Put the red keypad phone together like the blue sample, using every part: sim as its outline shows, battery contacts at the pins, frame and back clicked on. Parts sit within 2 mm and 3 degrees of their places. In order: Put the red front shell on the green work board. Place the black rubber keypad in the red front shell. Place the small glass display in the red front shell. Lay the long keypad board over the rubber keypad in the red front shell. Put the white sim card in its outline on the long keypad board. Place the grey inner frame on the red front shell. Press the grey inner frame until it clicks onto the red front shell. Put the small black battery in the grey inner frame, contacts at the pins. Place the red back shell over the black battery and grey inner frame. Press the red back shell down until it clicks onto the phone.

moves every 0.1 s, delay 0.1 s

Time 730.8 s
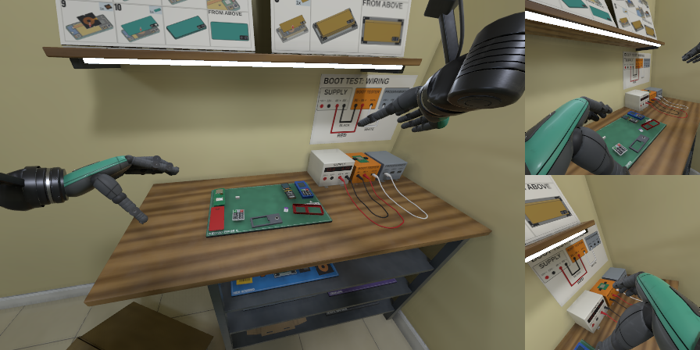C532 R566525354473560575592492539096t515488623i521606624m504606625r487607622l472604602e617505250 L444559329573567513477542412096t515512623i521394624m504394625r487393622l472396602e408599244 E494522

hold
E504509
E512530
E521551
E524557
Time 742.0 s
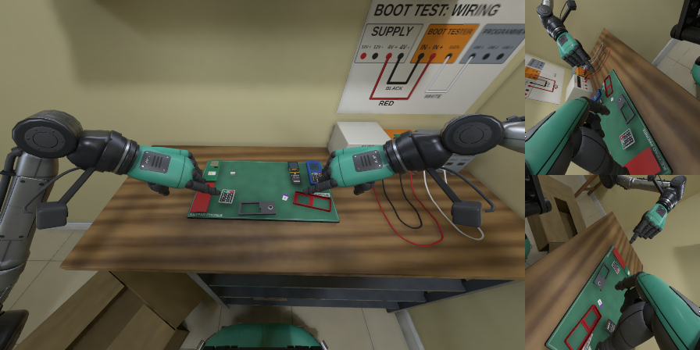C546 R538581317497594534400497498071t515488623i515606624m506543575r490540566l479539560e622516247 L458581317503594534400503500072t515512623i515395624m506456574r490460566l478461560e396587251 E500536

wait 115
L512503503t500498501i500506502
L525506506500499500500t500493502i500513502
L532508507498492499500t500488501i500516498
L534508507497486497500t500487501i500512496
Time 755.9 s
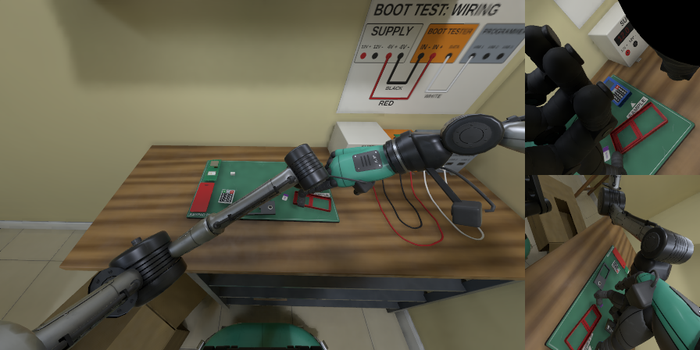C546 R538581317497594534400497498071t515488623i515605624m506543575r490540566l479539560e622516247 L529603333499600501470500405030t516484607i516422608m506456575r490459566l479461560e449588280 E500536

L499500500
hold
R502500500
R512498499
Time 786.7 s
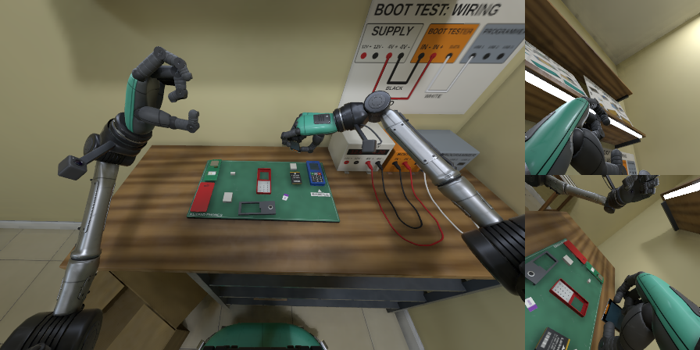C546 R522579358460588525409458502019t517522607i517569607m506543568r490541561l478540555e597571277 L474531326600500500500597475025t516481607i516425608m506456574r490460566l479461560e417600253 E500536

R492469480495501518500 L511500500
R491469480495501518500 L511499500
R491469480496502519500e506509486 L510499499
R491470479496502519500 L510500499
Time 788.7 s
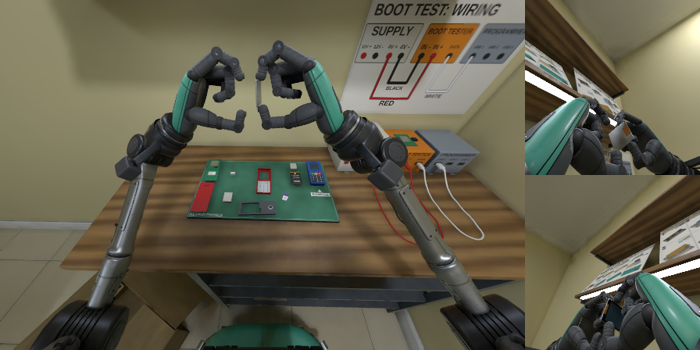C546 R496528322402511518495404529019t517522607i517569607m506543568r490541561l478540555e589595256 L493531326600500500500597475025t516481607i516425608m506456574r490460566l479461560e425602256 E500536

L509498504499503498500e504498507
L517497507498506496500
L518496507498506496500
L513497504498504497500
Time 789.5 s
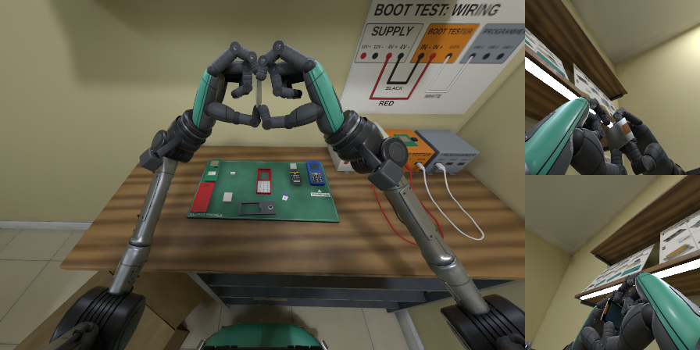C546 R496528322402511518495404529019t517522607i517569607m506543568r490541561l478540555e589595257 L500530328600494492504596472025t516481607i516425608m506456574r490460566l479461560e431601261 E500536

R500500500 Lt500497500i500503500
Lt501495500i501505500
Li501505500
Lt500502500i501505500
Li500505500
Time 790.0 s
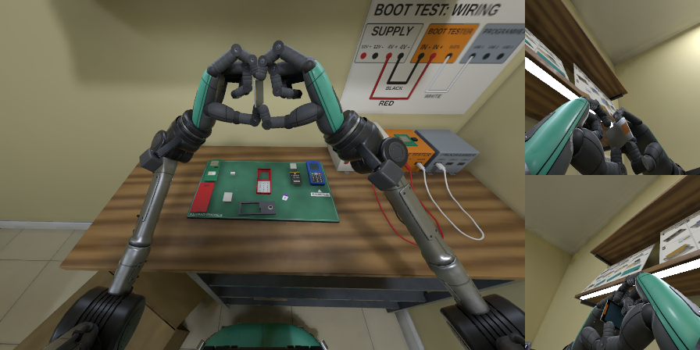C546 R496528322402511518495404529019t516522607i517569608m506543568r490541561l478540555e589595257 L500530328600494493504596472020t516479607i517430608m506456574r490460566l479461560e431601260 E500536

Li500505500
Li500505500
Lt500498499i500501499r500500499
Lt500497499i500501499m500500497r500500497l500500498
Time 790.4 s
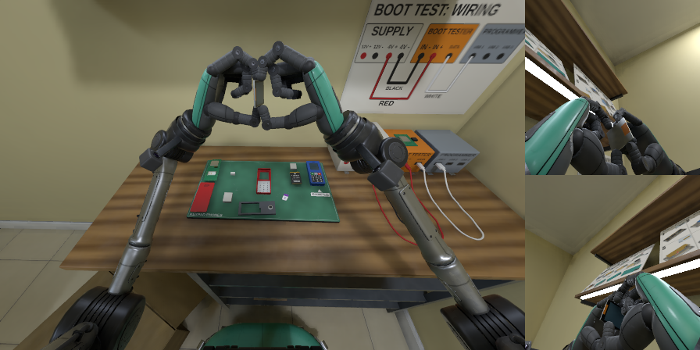C546 R496528322402511518495404529019t517522607i517568607m506543568r490541561l478540555e589595256 L500530328600494493504596472021t516481607i517435608m506456574r490460566l479461560e431601260 E500536

Lt500496499i500502498
Lm500500497r500500497l500500497
Lt500498499m500500497r500499497
Li501504499m500500497l500499498
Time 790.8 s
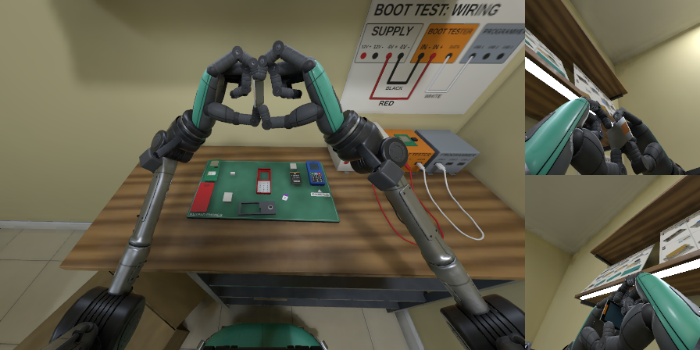C546 R496528322402511518495404529019t517522607i517569608m506543568r490541561l478540555e589595256 L500530328600494493504596472019t516479607i517433608m506456571r490460563l479461557e431601260 E500536

hold
hold
Ri500499500
Rt501500500i500500501
Rt500499500i500501500
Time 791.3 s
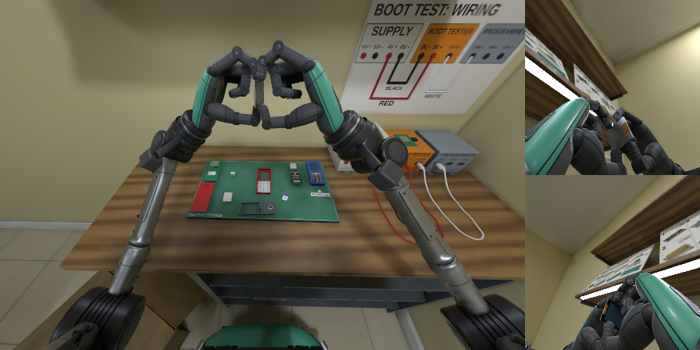C546 R496528322402511518495404529019t517522607i517569608m506543568r490541561l478540555e589595256 L500530328600494493504596472019t516479607i518433608m506456569r490459561l479460555e431601260 E500536

R501499500t500498500i500502500
R506499499t499497500i499503499 L499500500
R512498498t499496500i499505500m500500501r500500501l500500501 L498500500
R518498496t500498500m500500503r500500502l500500502 L495500500
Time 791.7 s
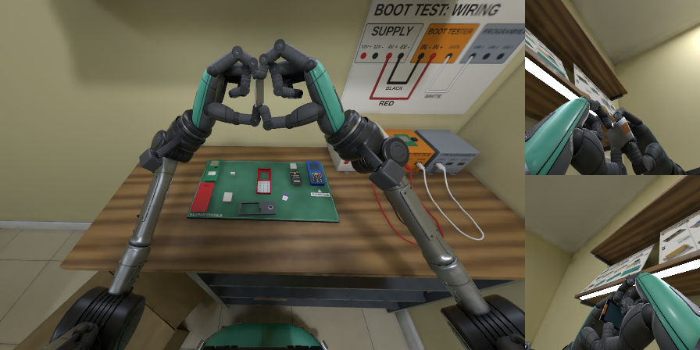C546 R498528322402511518495404529022t516520607i517571608m506543568r490541561l478540555e590595255 L499530328600494493504596472019t516479607i518433608m506456569r490459561l479460555e431601260 E500536

R522498496m500500504e509499488 L492501501
R524503498m500500504r500500502l500500502 L490508505501500502500
R524507501500500499500r500500502 L489514510501500504500
R522513505501499495500m500500502 L492518513503500509500
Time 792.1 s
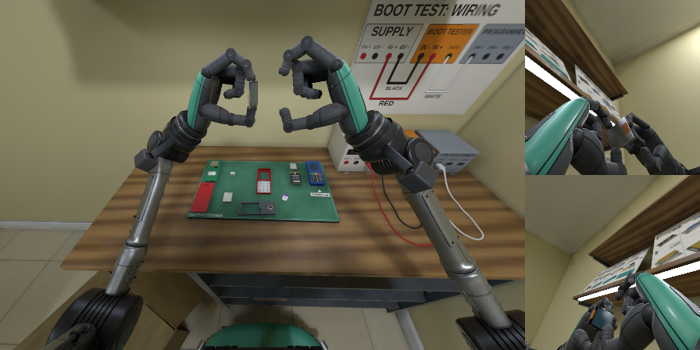C546 R507529321402511518494404529025t517518607i516575608m506543573r490541564l478540558e593595249 L496532330600496493502596473019t516479607i518433608m506456568r490459561l479460555e429600261 E500536

R520517507502499491500r500499502l501499502 L496520514505499515500
R518518507503499487500 L499521514505499518500
R515518507503499485500l501499501 L500521514505499518500
R513517507503499484500 L501521513506499518500
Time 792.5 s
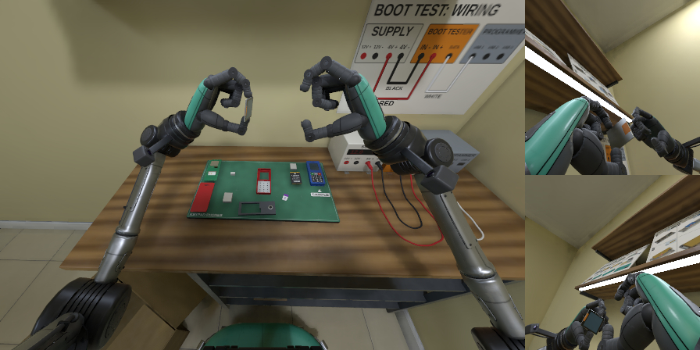C546 R515536324405524518481405526025t517518607i516575608m506543574r491540566l479539560e598592248 L494542335598516494483596478019t516479607i518433608m506456568r490459561l479460555e422595266 E500536

R512518507503499484500e519482505 L502521513506499519500e482482515
R512518507504498484500e518482505 L501521513505499519500
R511519507504498484500 L502521513505499519500
R510519507503499484500 L503521513506499518500
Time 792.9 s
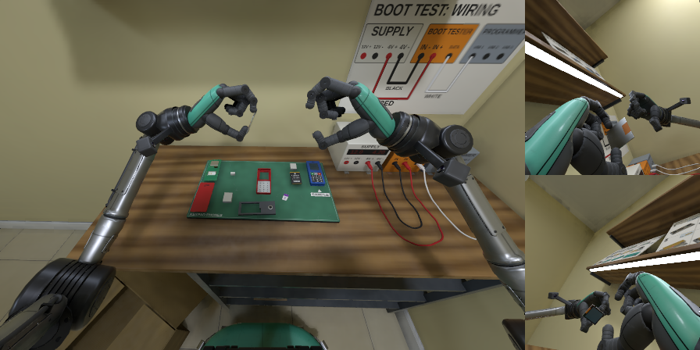C546 R520544327412544518459411520025t517518607i516575608m506543574r491540566l479539560e605585250 L495552341591542497458590485019t516479607i518433608m506456568r490459561l479460555e416588272 E500536

R510519507503499484500 L503521513506499518500
R510519507503499484500 L503521513506499518500
R509519507504499484500 L503521512505499518500
R509519507504499484500 L504522512505499518500
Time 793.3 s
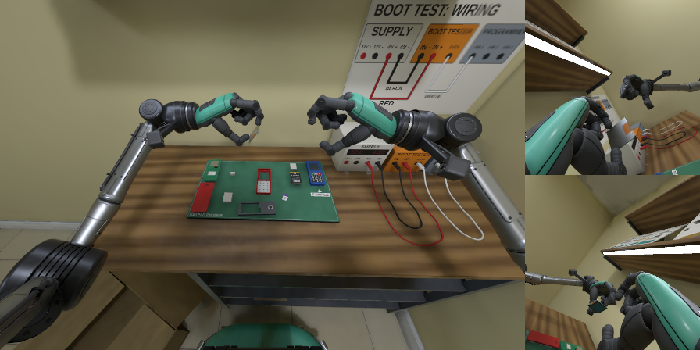C546 R525553330424562519440422516025t517518607i516575608m506543574r491540566l479539560e609579253 L496562346577564502436577492019t516479607i518433608m506456568r490459561l479460555e414582277 E500536

R509519507503499485500 L504522511506499519500
R509520507503499485500 L504522512506499519500
R508521507503499484500 L505522511506499518500
R507520507504499484500 L505523511506499518500
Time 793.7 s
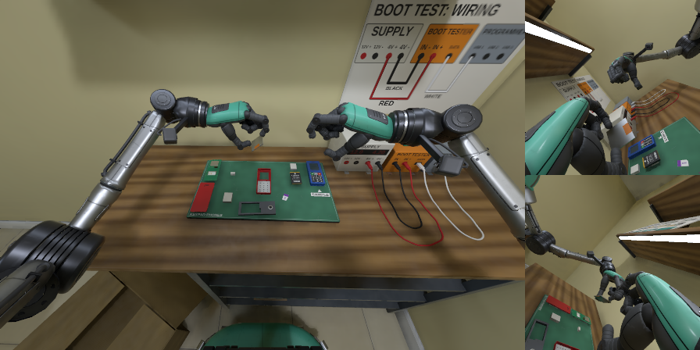C546 R529562333439576521424436511025t517518607i516575608m506543574r491540566l479539560e611575255 L496572352557582508418558496019t516479607i518433608m506456568r490459561l479460555e414576282 E500536

R507520508504499484500 L505523511506499518500
R507521507504499484500 L505523511506499518500
R507521507503499484500 L505523510506499518500
R506521507503500484500 L505523509505499518500
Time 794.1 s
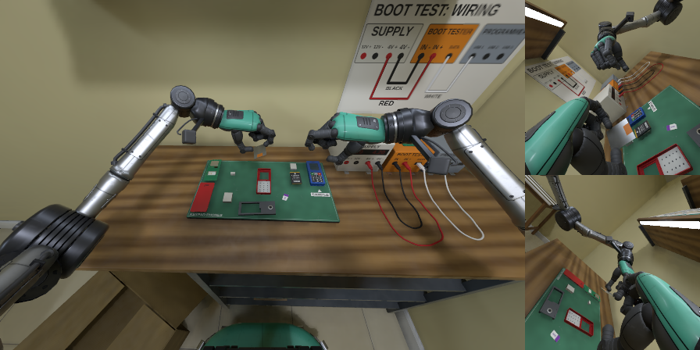C546 R533572336457587525411454507025t517518607i516575608m506543574r491540566l479539560e612571258 L498582356534593515406535499019t516479607i518433608m506456568r490459561l479460555e417572286 E500536

R506521507504499484500 L505524509505499518500e508488510
R505521506504499485500 L505525509506499518500e509489510
R505522506504499485500 L505525509506499518500t501498500i500502500r500500499
R500499499500500501500 L500498499500500499500i500501501m500500506r500501505l500501504
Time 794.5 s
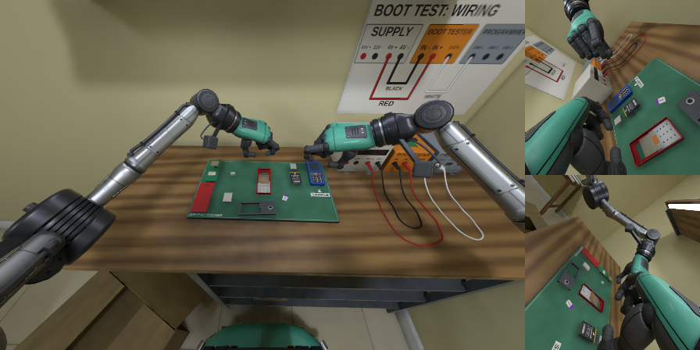C546 R536581340477593529403475504025t517518607i516575608m506543574r491540566l479539560e611570261 L498593361509597523400509500016t516478606i518437607m506456568r490459561l479460555e421568290 E500536

R498489497 Lt501496501i500504501
Lt500495500i500504500
Lt500495500i500505500
Lt500495500i500505500
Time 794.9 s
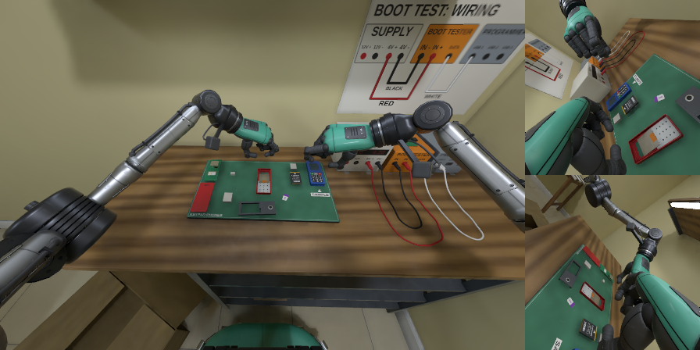C546 R536580339474592529404472504025t517518607i516575608m506543574r491540566l479539560e612570261 L498591360513597522401513500009t517473606i518440608m506457574r490460566l478461559e419569289 E500536

Lt500495500i500505500
Li501505500
Lt501496500i501505500
Lt500496500
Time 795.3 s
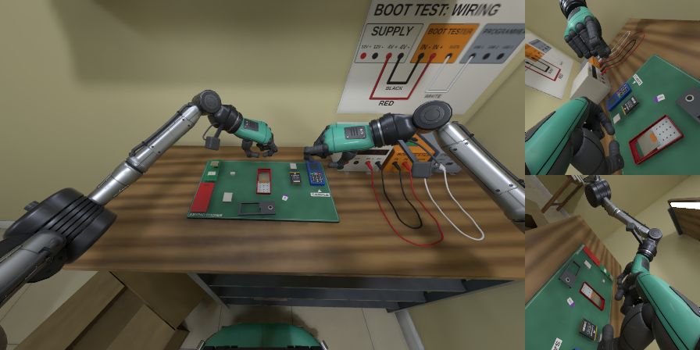C546 R536580339474592529404472504025t517518607i516575608m506543574r491540566l479539560e611570260 L498591360513597522401513500000t517467606i519447608m506456574r490460566l478461559e419569289 E500536

L500500500t500496500
L500500500500499500500t500500499i499492500
L500502499499495500500t500507500i498486499
L500504498498490499500t500507501
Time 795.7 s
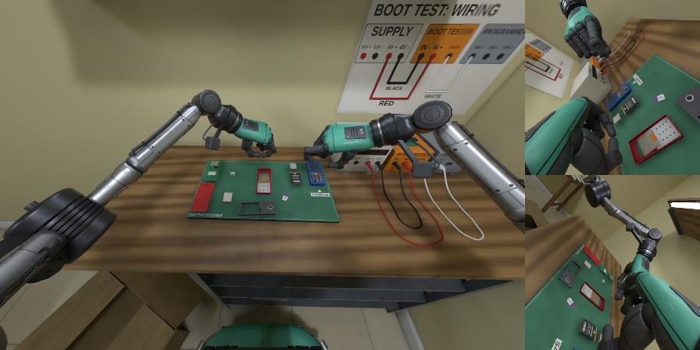C546 R536580339474592529404472504025t517518607i516575608m506543574r491540566l479539560e611570260 L498591360513597522401513499000t517465606i519444608m506456574r490460566l478461559e419569289 E500536

L500506497498485499500
L500507497497482499500t500502500
L501507497497481499500
L501507497497481499500
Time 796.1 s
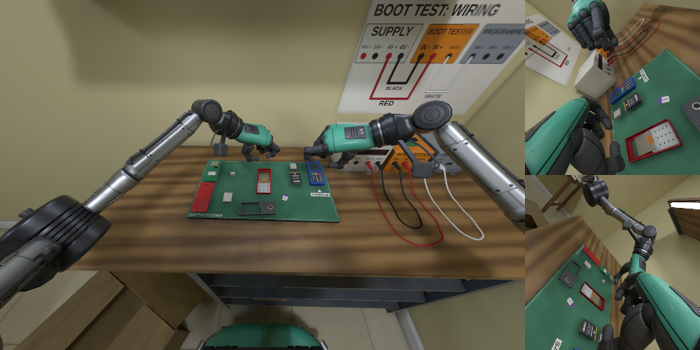C546 R536580339474592529404472504025t517518607i516575608m506543574r491540566l479539560e611570260 L498594359510597520404514476010t517471607i518435607m506456574r490460566l478461559e416572286 E500536

L501507497498481498500
L500507497497481498500
L500507498497481499500
L500507498497480499500
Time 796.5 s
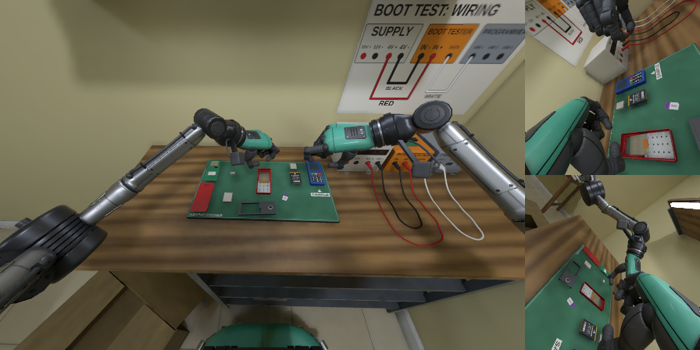C546 R536580339474592529404472504025t517518607i516575608m506543574r491540566l479539560e611570260 L498597358507598518414515451011t517471606i518435607m506456574r490460566l478461559e414575283 E500536

L501508497497480499500
L501507497497481499500
L501507498497481499500
L501507498498481499500
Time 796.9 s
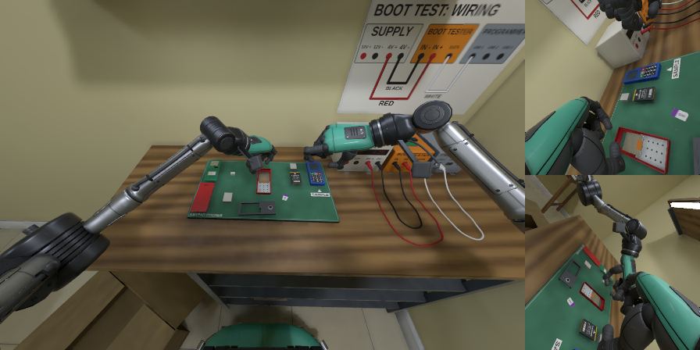C546 R536580339474592529404472504025t517518607i516575608m506543574r491540566l479539560e611570260 L499600357504599515432513428011t517471606i518435607m506456574r490460566l478461559e416578282 E500536

L500508498498481499500
L500508498497481499500
L500507498497480499500
L500508498497480499500
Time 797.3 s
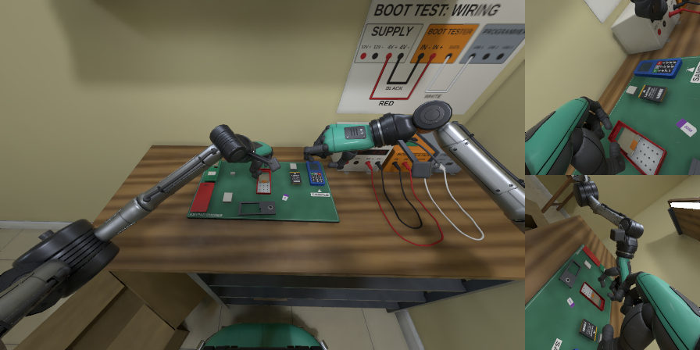C546 R536580339474592529404472504025t517518607i516575608m506543574r491540566l479539560e611570260 L499604356502599512454511412011t517471606i518435607m506456574r490460566l478461559e420582281 E500536

L501508498497481499500
L500507498497481499500
L500507499497481499500
L500508499498482499500
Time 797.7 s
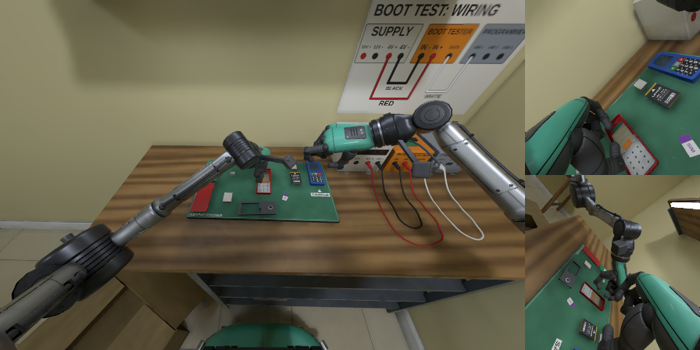C546 R536580339474592529404472504025t517518607i516575608m506543574r491540566l479539560e611570260 L499607355501600508481508402011t517471606i518435607m506456574r490460566l478461559e426584280 E500536

L500510499498487499500
L500510499499492500500
L500506499
L500502499500499500500
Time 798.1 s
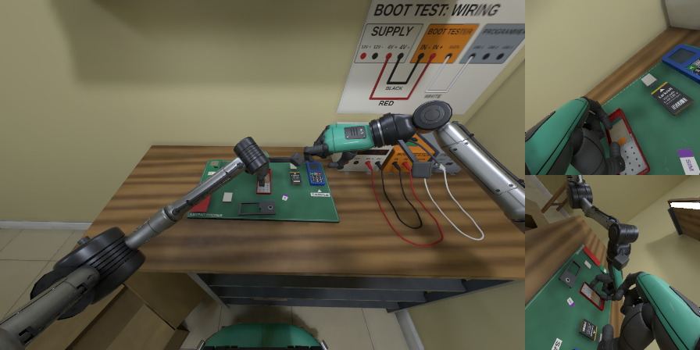C546 R536580339474592529404472504025t517518607i516575608m506543574r491540566l479539560e611570260 L499611355501600506498506400011t517471606i518435607m506456574r490460566l478461559e429586280 E500536

hold
L500500500
L500501500
L500505500
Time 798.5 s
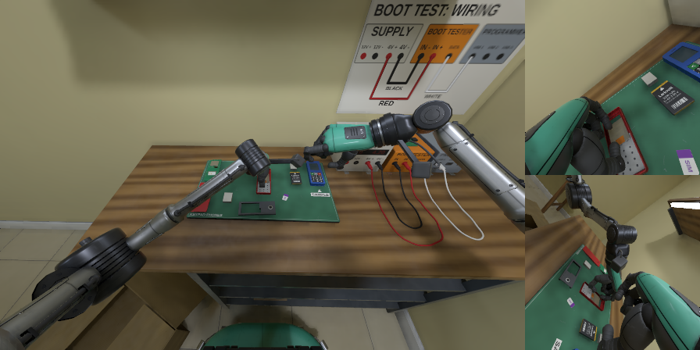C546 R536580339474592529404472504025t517518607i516575608m506543574r491540566l479539560e611570260 L499611355501600506498506400011t517471606i518435607m506456574r490460566l478461559e429586280 E500536

L500508500500501501500e498499500
L500508499
L500505499
L500503499
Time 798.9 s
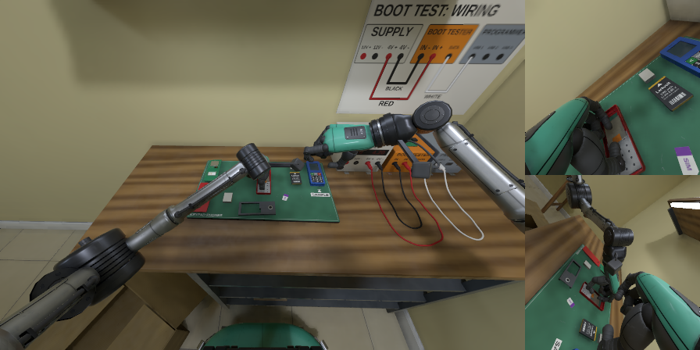C546 R536580339474592529404472504025t517518607i516575608m506543574r491540566l479539560e611570260 L499615354500600506497506400011t517471606i518435607m506456574r490460566l478461559e428586279 E500536

hold
hold
L500500502
L500499503
L500499504
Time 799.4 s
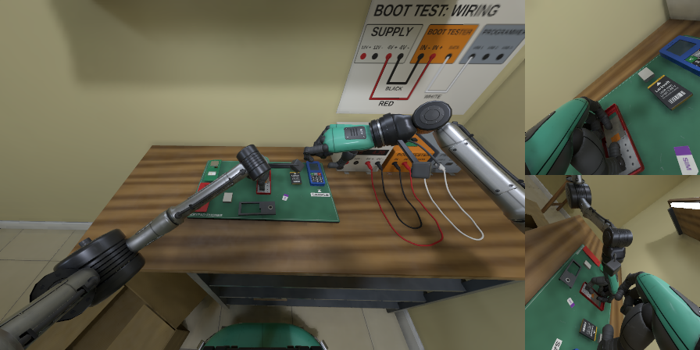C546 R536580339474592529404472504025t517518607i516575608m506543574r491540566l479539560e611570260 L499615355500600506497506400011t517471606i518435607m506456574r490460566l478461559e429586280 E500536

L500500505
L500500506
L500499506
L500499505
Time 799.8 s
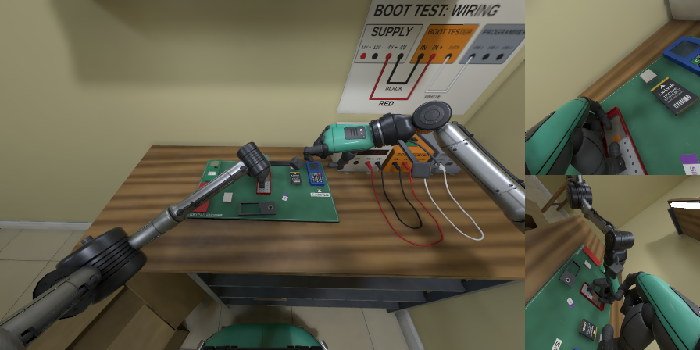C546 R536580339474592529404472504025t517518607i516575608m506543574r491540566l479539560e611570260 L499615357500600506497506400011t517471606i518435607m506456574r490460566l478461559e430586280 E500536

L500500504
L500500503
hold
L500499501
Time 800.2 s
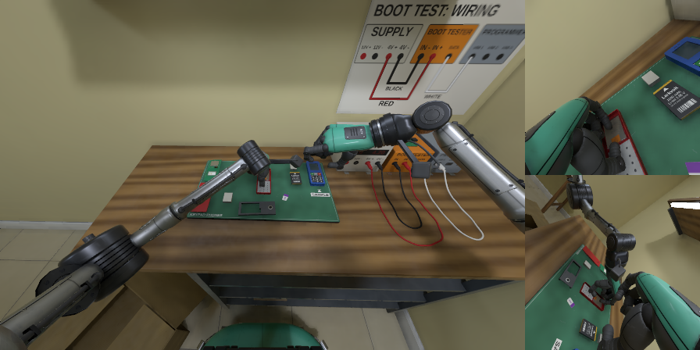C546 R536580339474592529404472504025t517518607i516575608m506543574r491540566l479539560e611570260 L499615359500600506497506400011t517471606i518435607m506456574r490460566l478461559e430585281 E500536

hold
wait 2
L500498500t500495500i500504501
L500496500
L500492500i500505500
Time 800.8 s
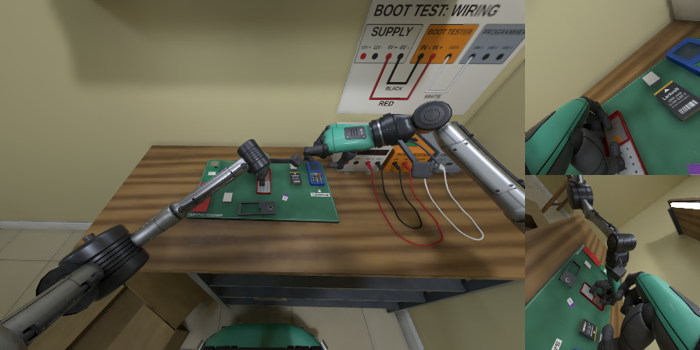C546 R536580339474592529404472504025t517518607i516575608m506543574r491540566l479539560e611570260 L499614359500600506497506400006t517468606i518437608m506456574r490460566l478461559e430585281 E500536

L498490500t501498499i501503498m500500499r500500499
L490485502t500502500i500502500m500501500r500499500
L479482505i500502499m500500501r500499500
L464482510499499500500t500498498i501505498m500500498r500500498l501500499
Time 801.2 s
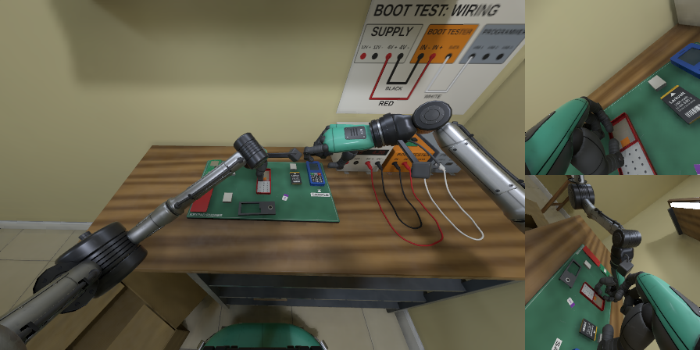C546 R536580339474592529404471504025t517518607i516575608m506543574r491540566l479539560e611570260 L495608360500600506497506400004t518468606i518440608m506457574r490459566l478461559e428584282 E500536

L453485512t500500499i500501500m500499500r500501500l501500500
L447489514499499500500t500496499i500503499m500500499r500500499l500500499e468490495
L446494514499499500500t500500501i500497501m500500501r500500501l500500501
L446499514499499501500i500498501m500500501
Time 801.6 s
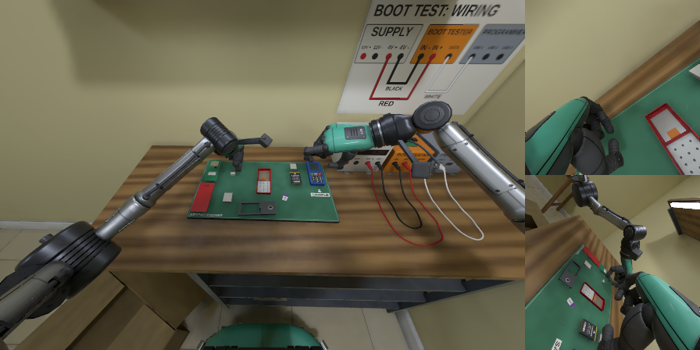C546 R536580339474592529404471504025t517518607i516575608m506543574r491540566l479539560e611570260 L474604366500600504499504400001t518465605i519442607m506457573r490460565l479461559e416580280 E500536

L448504513499499501500t500501501
L460510511
L474514507500499500500
L488510503
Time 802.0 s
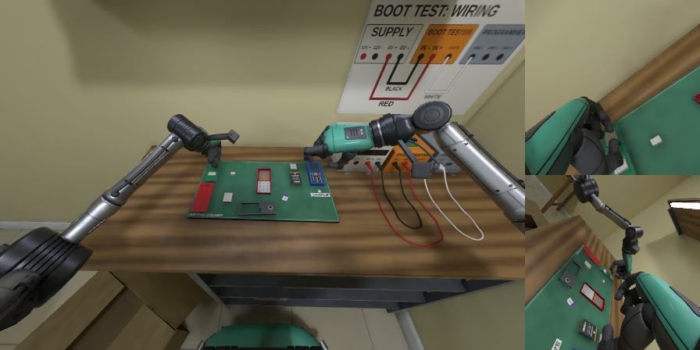C546 R536580339474592529404472504025t517518607i516575608m506543574r491540566l479539560e611570260 L457607370500600503500503400003t518466606i519440608m506457574r490460566l479461560e408579276 E500536

hold
L500500500
hold
L500501499
L500506499501500500500
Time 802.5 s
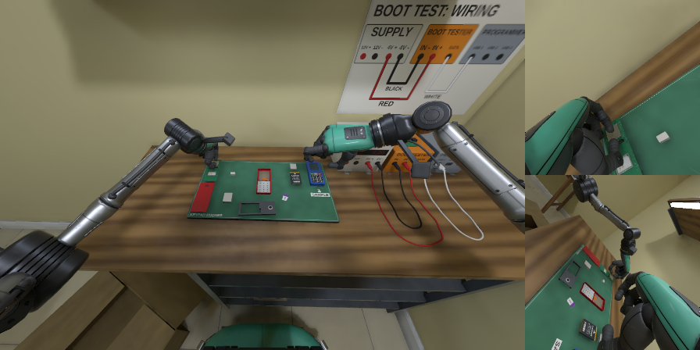C546 R536580339474592529404472504025t517518607i516575608m506543574r491540566l479539560e611570260 L456608370500600504500504400003t518466606i519440608m506457574r490460566l479461560e408579275 E500536

L499512499502500500500
L499512499502499500500
L499508499502499500500
L499504499
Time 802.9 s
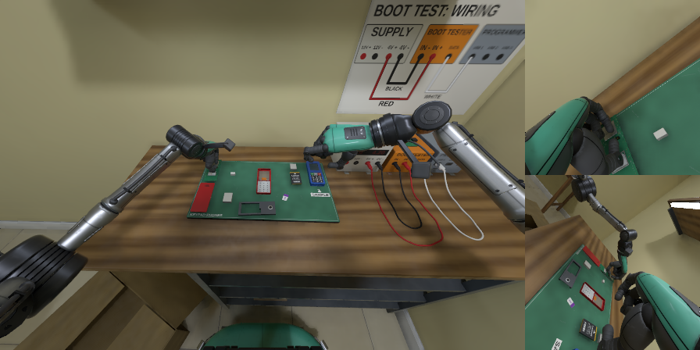C546 R536580339474592529404472504025t517518607i516575608m506543574r491540566l479539560e611570260 L456612370500600506501506400003t518466606i519440608m506457574r490460566l479461560e407581273 E500536

hold
hold
Lt500497500i500502500
Lt500495500i500505500
hold
